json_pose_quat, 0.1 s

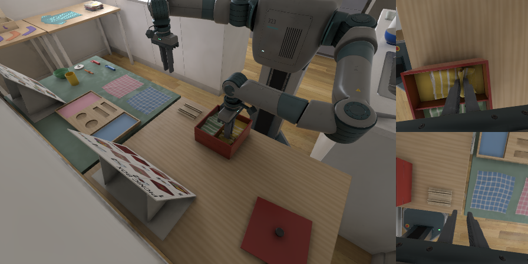R 433 -417 229, 0 0 -100, -1 -100 0, 25. L 514 -8 80, 0 0 -100, 100 0 0, 11. Base. Camera 1027 232 722, -52 -42 -75, -60 80 -3
{"right": {"position": [0.433, -0.417, 0.229], "rotation": [0.001, 1.000, -0.004, -0.001], "gripper": 0.025}, "left": {"position": [0.514, -0.008, 0.080], "rotation": [0.001, -0.707, -0.707, 0.003], "gripper": 0.011}, "base": [0.000, 0.000, 0.000]}

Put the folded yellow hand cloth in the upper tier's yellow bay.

{"right": {"position": [0.433, -0.418, 0.229]}, "left": {"position": [0.512, -0.008, 0.081], "rotation": [0.002, -0.707, -0.707, 0.003], "gripper": 0.017}}
